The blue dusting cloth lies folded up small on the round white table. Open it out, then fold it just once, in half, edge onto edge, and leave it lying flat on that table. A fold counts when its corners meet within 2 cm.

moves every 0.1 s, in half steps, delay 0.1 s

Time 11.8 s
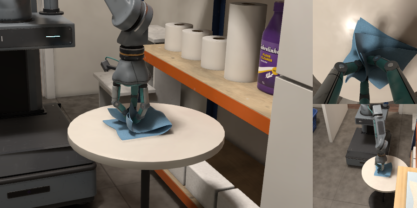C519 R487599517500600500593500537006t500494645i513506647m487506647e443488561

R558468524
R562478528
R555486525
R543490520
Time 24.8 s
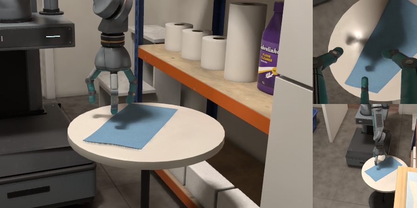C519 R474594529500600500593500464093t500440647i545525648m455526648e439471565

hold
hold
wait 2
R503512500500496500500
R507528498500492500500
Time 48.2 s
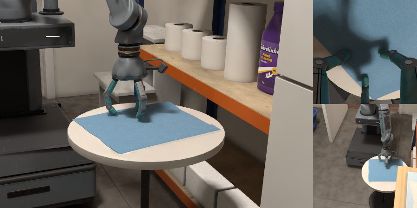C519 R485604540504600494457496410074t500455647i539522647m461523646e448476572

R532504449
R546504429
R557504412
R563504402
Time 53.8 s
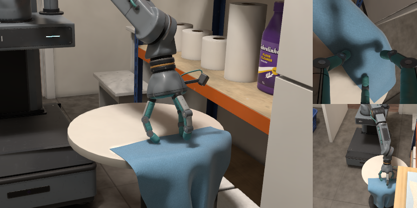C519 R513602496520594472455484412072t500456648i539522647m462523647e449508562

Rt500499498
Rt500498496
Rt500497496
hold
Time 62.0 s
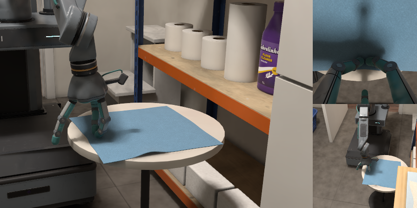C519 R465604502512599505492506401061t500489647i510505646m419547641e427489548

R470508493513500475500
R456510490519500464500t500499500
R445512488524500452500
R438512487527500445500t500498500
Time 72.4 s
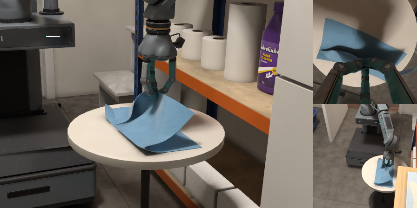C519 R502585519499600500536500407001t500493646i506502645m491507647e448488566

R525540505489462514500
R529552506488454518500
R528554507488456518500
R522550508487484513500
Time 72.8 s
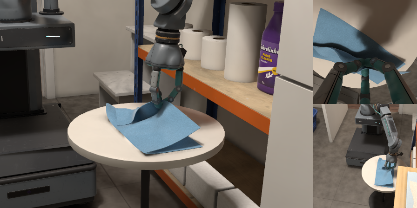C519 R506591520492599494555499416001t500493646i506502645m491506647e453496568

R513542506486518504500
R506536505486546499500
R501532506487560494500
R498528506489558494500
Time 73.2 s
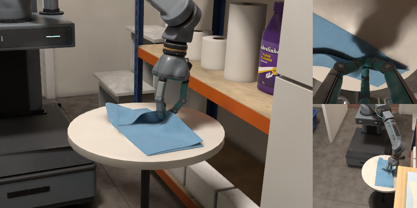C519 R508599520488598488547495412001t500493646i506502645m491506647e457506571

R498522506491548495500
R499516504495536496500
R499512502497524497500
hold
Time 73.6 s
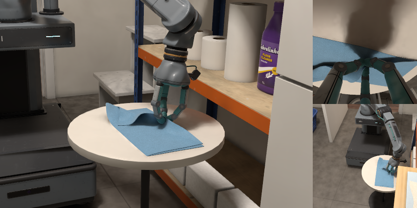C519 R508602521487598487523490403001t500493646i506502645m491506646e457508572

R497506500m510493493
hold
Rm510493493
hold
hold
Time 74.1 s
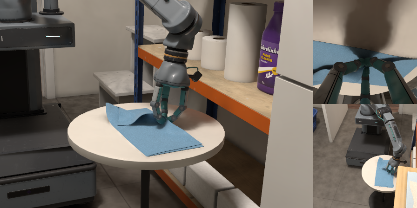C519 R508602521486598487519489402001t500492646i507501645m492506645e457509572

Rt500492499i505506500m491504502
hold
Rt500491499i505506500m491504502
Rt500488501i507505500m493503501
Rt500486502i508505501
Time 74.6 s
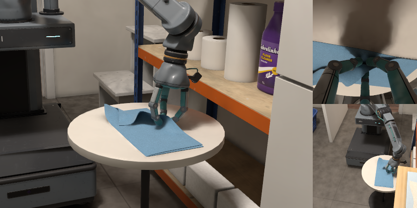C519 R508603521486598487519489402014t500485645i511506645m485509646e457510572

Rt500485501i509505501
Rt500485501i510506502
Rt500485500i510506501
Rt500487500i510506501
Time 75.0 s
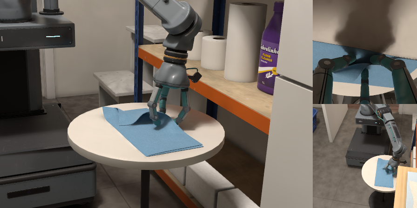C519 R508603521486598487519490402036t500468647i520512646m481511647e457510572

Rt500492500i510506501
Ri510506500
Ri510506500
hold
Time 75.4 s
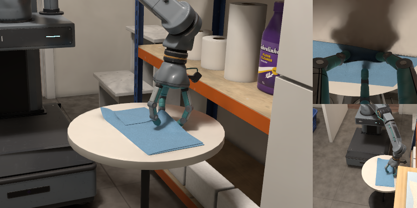C519 R508603521486598487519490402053t500456647i532519647m481511647e457510572

hold
R506486505498500499500
R514474509
R519460511497500497500
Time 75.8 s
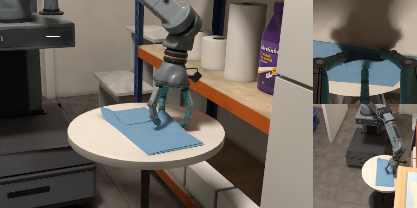C519 R508603521486598487519490402058t500455647i539522647m481511647e457510572

R518448510
R514432501
R509424492501506498500
R504434470499522489500
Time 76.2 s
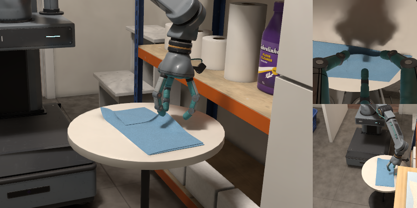C519 R511596522487598486519488403059t500455647i539523647m481511647e458505573

R497458448497540479500
R489480423491558470500
R486496408489568463500
R484504401488570461500
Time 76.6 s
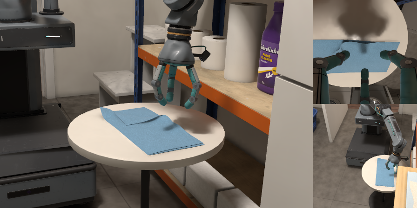C519 R511588516493599485501485401059t500455647i539523647m481511647e455502570

R484506401488568461500
R486504410490560465500
R487504424491552470500
R492502444494538476500
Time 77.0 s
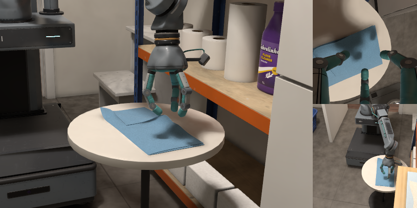C519 R509589500507598479462483409059t500455647i539523647m481511647e450501563

R493500461496528483500
hold
R496498489
hold
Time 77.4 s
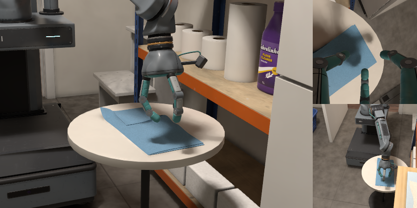C519 R508589493512596475444486418059t500455647i539523647m481511647e447502561

hold
hold
Rm492505500
hold
Rm491505500
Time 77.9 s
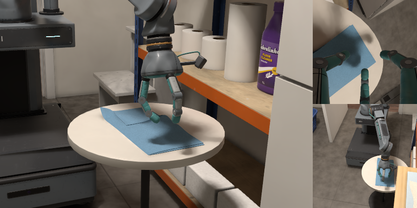C519 R508590492513596474443486419060t500455647i539523647m479512647e447503560

Rm490506500
Rm490506500
Rm490506500
hold
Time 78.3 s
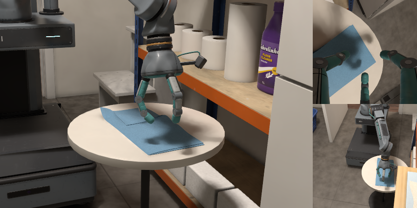C519 R508589492513596474443486419069t500455647i539523647m468519647e447503560

hold
hold
R502510504498498499500
R504524508498496499500
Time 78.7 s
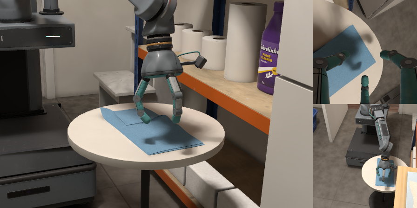C519 R508589492513596474443486419073t500455647i539523647m461522647e447503560

R504542514498492499500
R506552515497490497500
R504550514
R502546510498494499500
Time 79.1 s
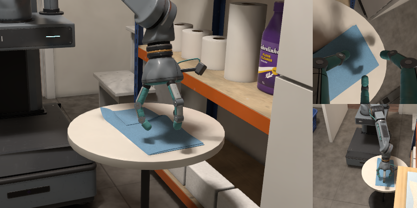C519 R509595494514595474446485417074t500455647i539523647m461522647e448504561

R501536506
R500528503
R499518502
R496510505
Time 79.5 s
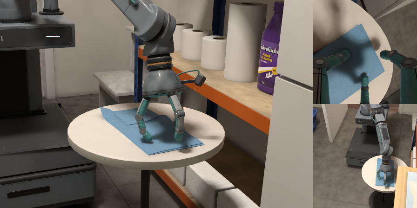C519 R509602495515595474448485416074t500455647i539523647m461522647e448509561

R489506517502500501500
R482506532503500503500
R471506551505500504500
R462506565507500504500
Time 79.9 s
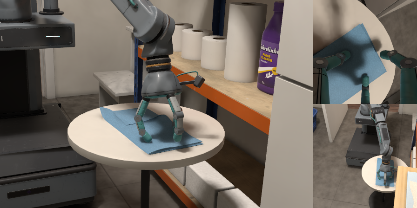C519 R508602497515595474448485416072t500456646i539523647m463524646e448506561

R457506574509500505500
R452506580509500505500
R446506590511500506500
R440506601512500507500
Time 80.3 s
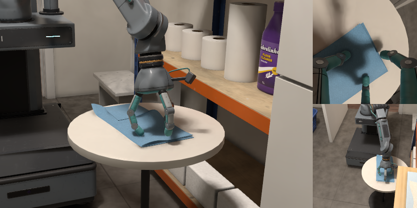C519 R503603507513597478449487415072t500457646i539523647m464524646e448495564

R436508608514500509500
R434508611514500509500
R434508611514500509500
R434508611514500509500
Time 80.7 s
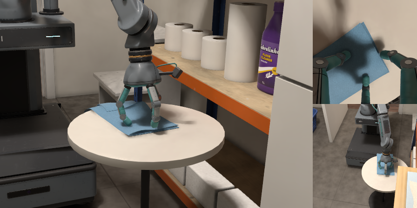C519 R494603523510598484449491414071t500457646i539523647m464524646e448483568

R436508605514500509500
R441508599512500507500
R451506581509500508500
R463506560508500506500
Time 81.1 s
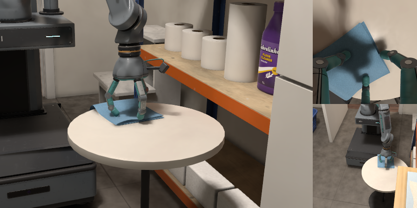C519 R485603540506599490450495414071t500457646i539523647m464524646e448475573

R477506538
hold
hold
hold
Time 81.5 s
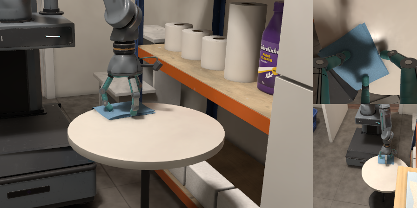C519 R481604547504600494450496414072t500456646i539523647m464523646e448473575

hold
hold
hold
hold
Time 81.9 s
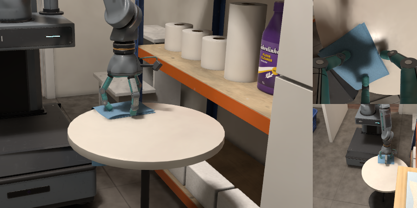C519 R481604547503600494450497414072t500456646i539523647m464523646e448472575

hold
hold
hold
hold
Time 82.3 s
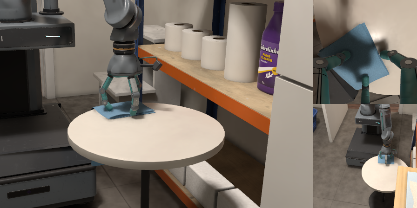C519 R481604548503600494450497414072t500456646i539523647m464523646e448472575

hold
hold
hold
hold
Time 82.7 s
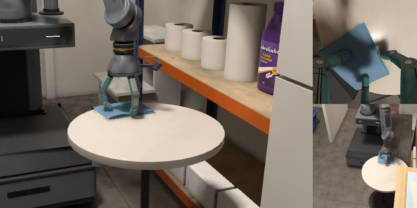C519 R481604548503600494450497414072t500456646i539523647m464523646e448472575

hold
hold
hold
hold
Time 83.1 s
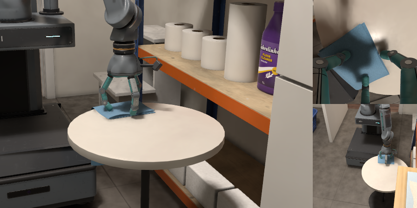C519 R481604548503600494450497414072t500456646i539523647m464523646e448472575

hold
hold
hold
hold
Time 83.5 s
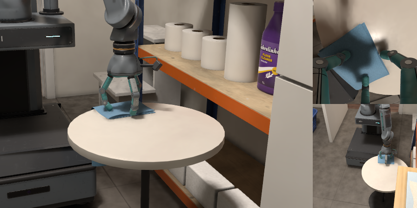C519 R481604548503600494450497414072t500456646i539523647m464523646e448472575

hold
hold
hold
hold
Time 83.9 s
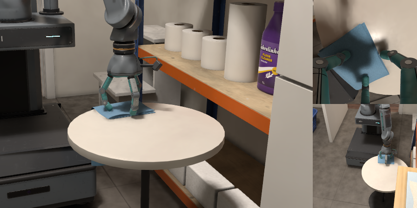C519 R481604548503600494450497414072t500456646i539523647m464523646e448472575

hold
hold
hold
hold
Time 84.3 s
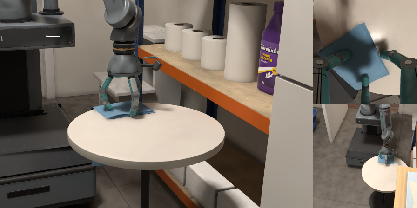C519 R481604548503600494450497414072t500456646i539523647m463523646e448472575

hold
hold
hold
hold
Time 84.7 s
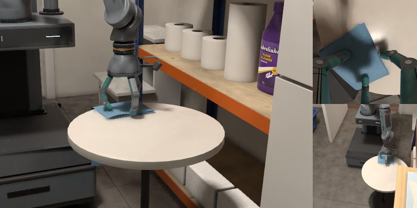C519 R481604548503600494450497414072t500456646i539523647m463523646e448472575

hold
hold
hold
hold
